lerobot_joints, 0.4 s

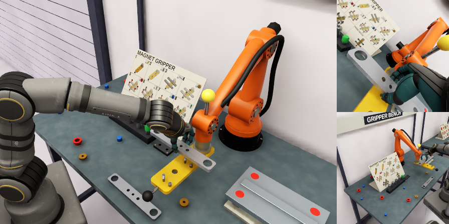R joints 35 7 12 103 33 44 -59, 497 -106 207, 1 1 -100, 96 29 1, 33, tips 12 16 104, 18 61 105, 3 62 106. Torso joints 553. Base. Camera 146 -597 782, 42 68 -60, 86 -52 1
{"j1.pos": 34.9, "j2.pos": 7.2, "j3.pos": 11.6, "j4.pos": 103.2, "j5.pos": 32.6, "j6.pos": 44.5, "j7.pos": -58.9, "grip.pos": 41, "thumb_x.pos": 11.6, "thumb_y.pos": 15.8, "thumb_z.pos": 104.4, "index_x.pos": 18.0, "index_y.pos": 61.0, "index_z.pos": 105.0, "middle_x.pos": 3.4, "middle_y.pos": 61.6, "middle_z.pos": 105.6, "t1.pos": 552.9, "forward.pos": 0.0, "left.pos": 0.0, "turn_left.pos": 0.0}

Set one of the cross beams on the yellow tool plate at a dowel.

{"j1.pos": 35.5, "j2.pos": 11.3, "j3.pos": 11.2, "j4.pos": 100.4, "j5.pos": 32.9, "j6.pos": 43.9, "j7.pos": -60.8, "grip.pos": 22, "thumb_x.pos": 14.6, "thumb_y.pos": 33.8, "thumb_z.pos": 100.4, "index_x.pos": 17.1, "index_y.pos": 50.7, "index_z.pos": 103.1, "middle_x.pos": 3.6, "middle_y.pos": 55.1, "middle_z.pos": 103.9, "t1.pos": 553.0, "forward.pos": 0.1, "left.pos": 0.0, "turn_left.pos": 0.0}
